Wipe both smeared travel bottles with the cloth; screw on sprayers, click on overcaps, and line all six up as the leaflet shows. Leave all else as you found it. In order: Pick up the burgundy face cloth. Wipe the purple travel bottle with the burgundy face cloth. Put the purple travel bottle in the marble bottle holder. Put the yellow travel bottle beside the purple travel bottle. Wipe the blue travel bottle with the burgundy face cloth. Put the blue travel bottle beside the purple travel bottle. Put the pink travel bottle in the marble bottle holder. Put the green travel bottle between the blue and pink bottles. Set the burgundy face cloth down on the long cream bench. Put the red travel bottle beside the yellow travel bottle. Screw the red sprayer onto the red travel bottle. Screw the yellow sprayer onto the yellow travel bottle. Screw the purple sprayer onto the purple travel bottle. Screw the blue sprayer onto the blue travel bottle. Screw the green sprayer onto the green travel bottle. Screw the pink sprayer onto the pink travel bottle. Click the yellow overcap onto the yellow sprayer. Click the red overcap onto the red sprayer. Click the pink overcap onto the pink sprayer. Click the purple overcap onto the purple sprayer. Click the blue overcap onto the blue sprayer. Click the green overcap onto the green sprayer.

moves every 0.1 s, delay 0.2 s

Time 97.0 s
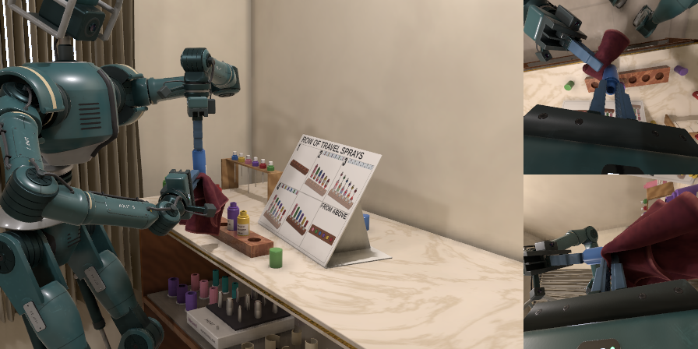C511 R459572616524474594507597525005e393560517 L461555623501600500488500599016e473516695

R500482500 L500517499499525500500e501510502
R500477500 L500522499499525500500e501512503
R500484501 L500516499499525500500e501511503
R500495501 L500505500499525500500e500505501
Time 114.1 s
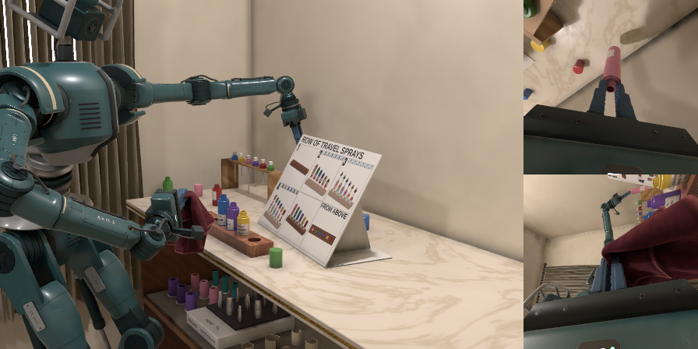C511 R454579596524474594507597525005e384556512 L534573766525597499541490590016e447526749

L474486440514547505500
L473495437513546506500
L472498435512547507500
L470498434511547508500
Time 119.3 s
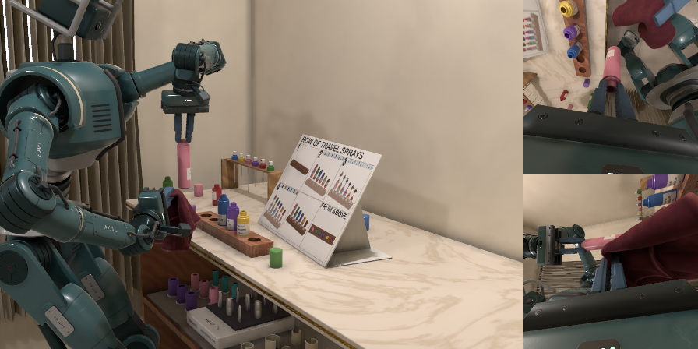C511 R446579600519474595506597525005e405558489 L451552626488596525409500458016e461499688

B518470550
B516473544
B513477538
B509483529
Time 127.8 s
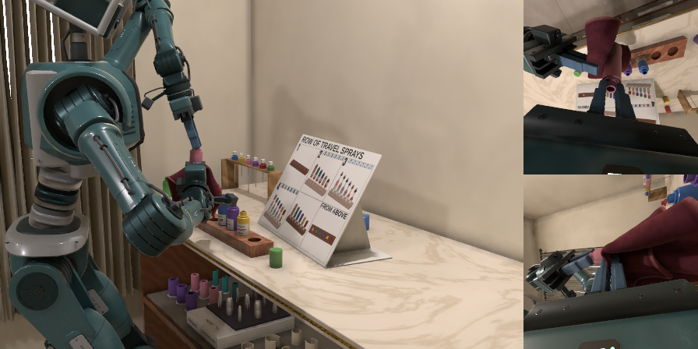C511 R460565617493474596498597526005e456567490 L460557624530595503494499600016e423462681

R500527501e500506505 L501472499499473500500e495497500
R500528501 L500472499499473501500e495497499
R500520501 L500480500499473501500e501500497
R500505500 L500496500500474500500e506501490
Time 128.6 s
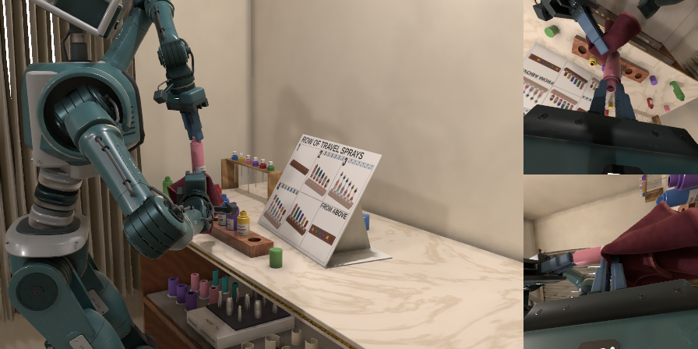C511 R460571617493474596498597526005e456568491 L460551624520595522426500567015e425459671

R500493500 L500506499499474500500
R500513500 L500486499499474500500
R499527501 L500472499499473500500
R500528501 L500472500499474500500
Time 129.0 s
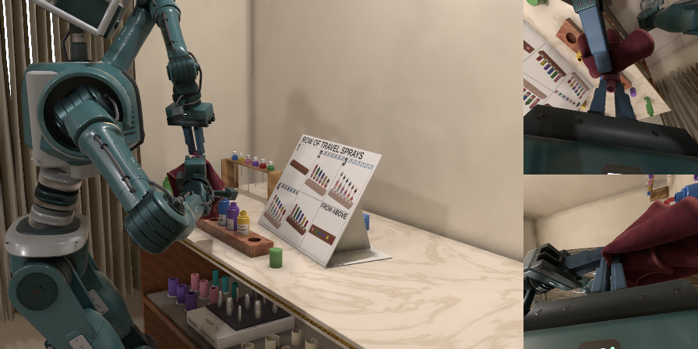C511 R460563617494474596498597526005e457566490 L460559624510595529406499534015e429460662

R500520500 L500479500500475500500
R500510500 L500490500500484500500e500500500
R500504500 Le503502502
hold
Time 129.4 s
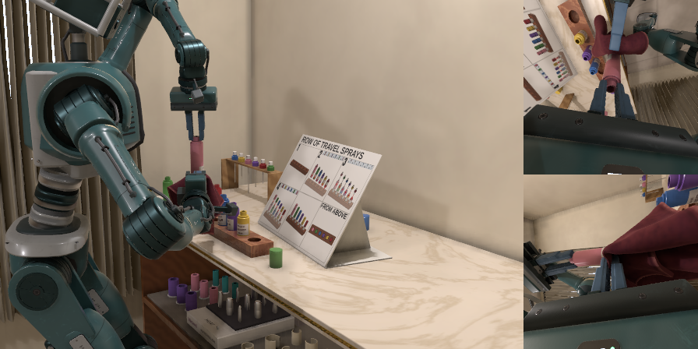C511 R460573617493474596498596526005e456569491 L460549624499596529400500496015e425457662

hold
hold
hold
hold
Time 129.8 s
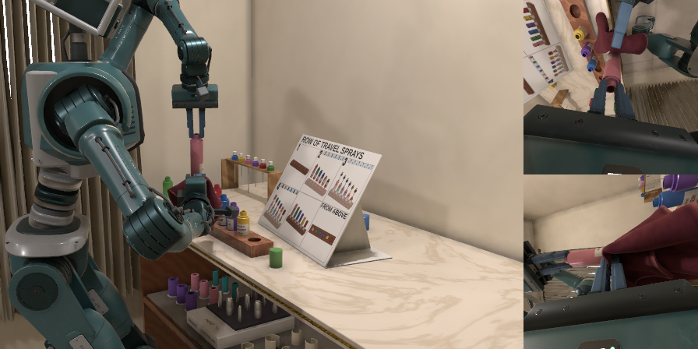C511 R460574617493474596498597526005e456569492 L460548624497596529400500491015e426458663

hold
L500499500
hold
hold
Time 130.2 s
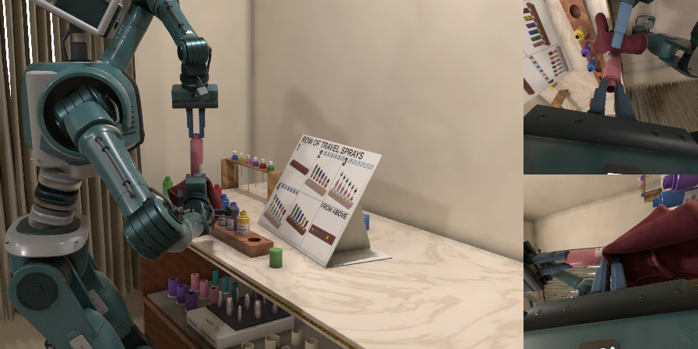C511 R460574617493474596498597526005e456569492 L460548624497596529400500491015e426458663

R501503488 L500505515499505502500
R502506476 L500511529498513504500
R502509466 L499516535495529506500
R502509463 L499518534492543508500e501521555
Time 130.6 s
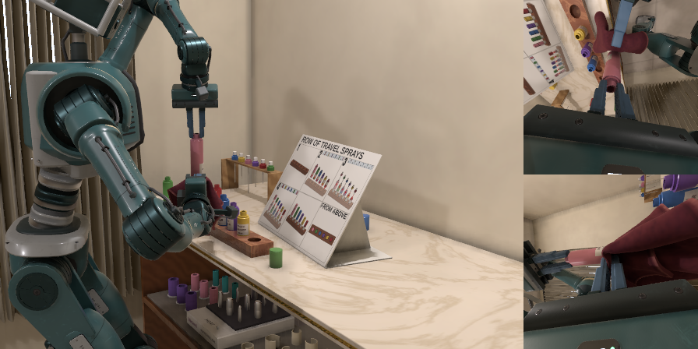C511 R460574615493474596498597526005e455568491 L460548626497596529400499493015e426458665

R502509465 L499519532491551508500e498528559
R502506474 L500519531492551507500e495533557
R501504485 L500520531492552505500e490536555
L500520532492553504500e484538552
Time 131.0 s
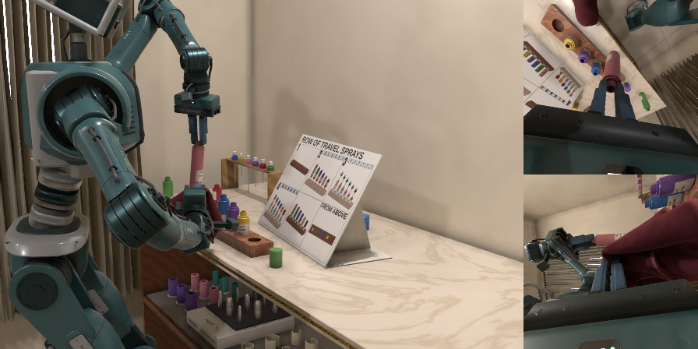C511 R461578601494474596499597526005e450560481 L459556640500598519412491547015e426467687

L500520531493553502500e480543549
L500520531494552500500e477551547
L500519531494552497500e471553541
L500519531494553496500e466558537
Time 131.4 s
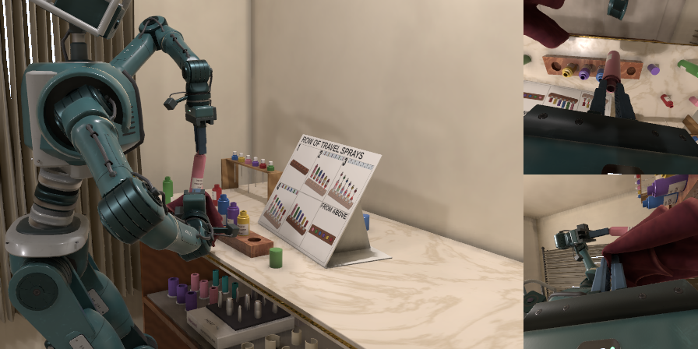C511 R461579597494474596498597526005e449558479 L459565653503600505470496595015e420483710

L500519531495552494500e463555529
L501519531496550493500
L500519529497549491500
L500518527497547490500
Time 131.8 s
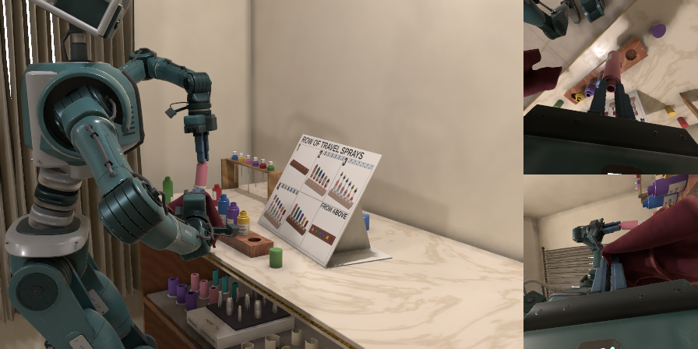C511 R461579597494474596498597526005e449558479 L459573666506599492543505590015e406507726

L500511518498531493500
L500504507
hold
hold
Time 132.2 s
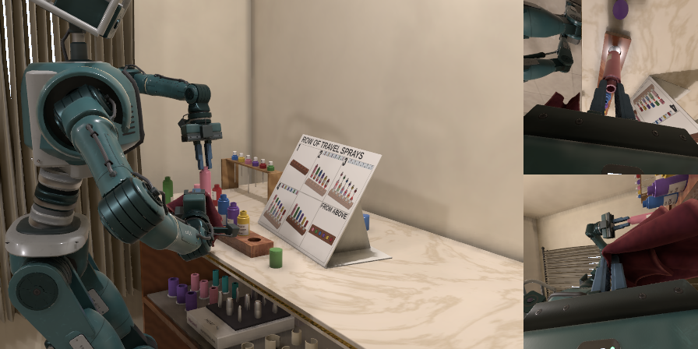C511 R461579597494474596498597526005e449558479 L458580676509598481587502549015e392518729

hold
hold
hold
hold
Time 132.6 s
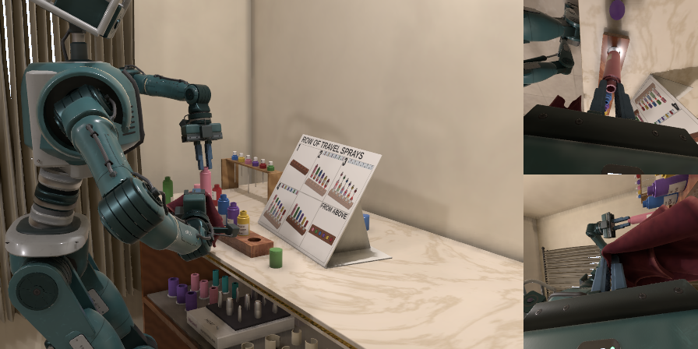C511 R461579597494474596498597526005e449558479 L458580676509598481588501547015e392518729

hold
hold
hold
hold
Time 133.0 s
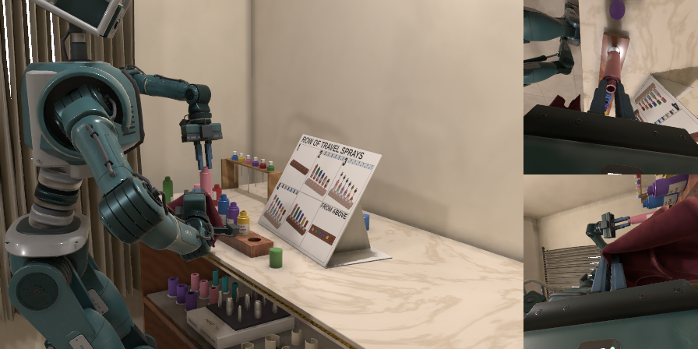C511 R461579597494474596498597526005e449558479 L458580676509598481588501547015e392518729

hold
hold
hold
hold
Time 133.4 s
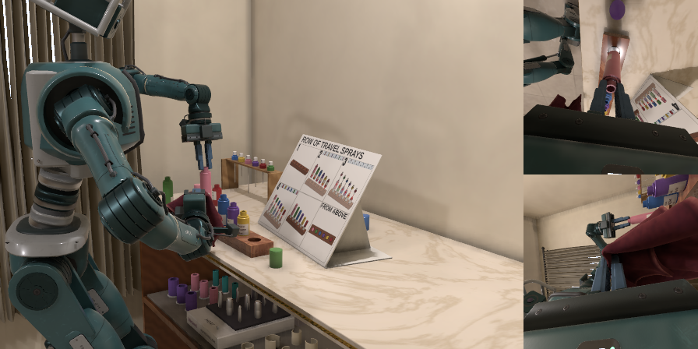C511 R461579597494474596498597526005e449558479 L458580676509598481588501547015e392518729

hold
L500501500
L499507501
L498515501
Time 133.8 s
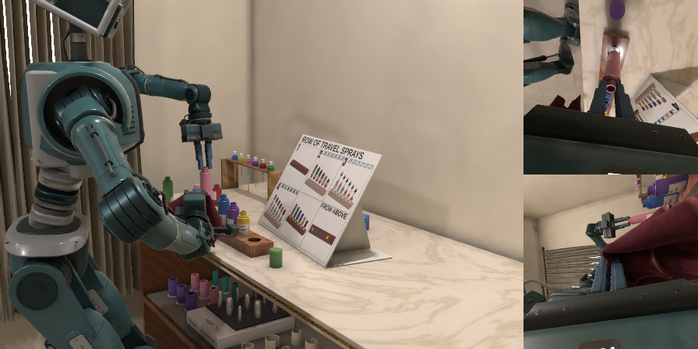C511 R462579597494474596498597526005e449558479 L458580676509598481588501547015e392518729

L499517501
L500515501
L500513500
L500512500
